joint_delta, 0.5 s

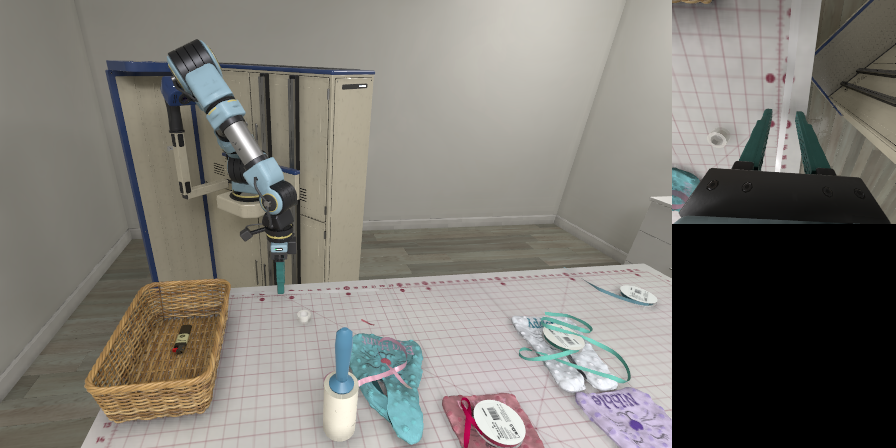R joints 70 37 47 126 -47 37 -30, 514 -348 944, 0 0 -100, -67 74 0, 34. Torso joints 730. Camera 1071 -896 1482, -52 74 -42, 81 59 3

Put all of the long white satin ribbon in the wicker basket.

R484512481502482485516500
